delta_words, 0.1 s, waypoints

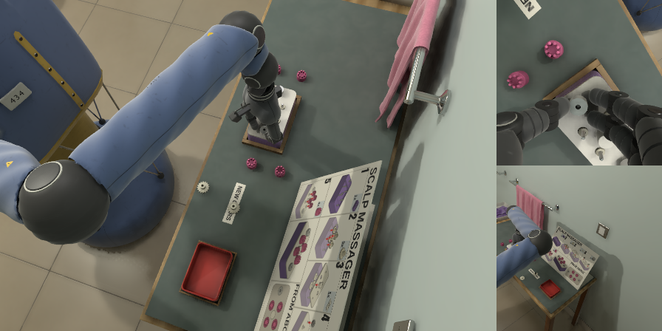R -16 1028 517, 1 100 0, -51 1 86, 22, tips 0 -23 177, 15 21 178, -15 21 178. Camera 1114, -5 93 37, 100 5 0

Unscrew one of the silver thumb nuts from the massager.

R right 0 ccw 1 close 6t500500500i500494500m500495500
